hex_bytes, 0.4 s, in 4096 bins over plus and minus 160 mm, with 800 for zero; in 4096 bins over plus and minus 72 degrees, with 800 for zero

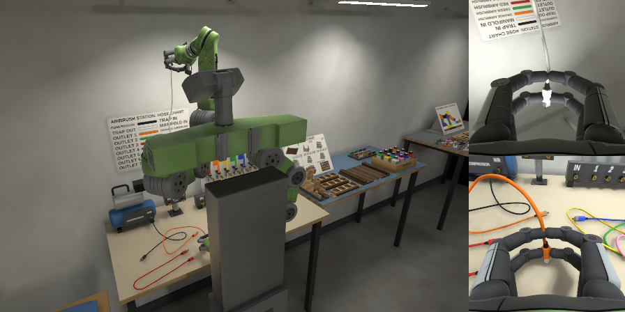R -165 926 1130, -44 42 79, 86 -6 51, 0, tips 19 -6 130, 18 4 129, -18 11 129, -18 -13 130. L -279 97 1271, -71 38 59, -70 -34 -63, 0, tips 19 8 131, 18 -6 131, -18 -11 129, -18 11 129. Base. Camera 982, -1 39 92, 100 3 0

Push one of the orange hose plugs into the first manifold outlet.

800800800800800800FF2800800800800800800800800800800800800800800800800800800FFF800800800800800800800800800800800800800800800
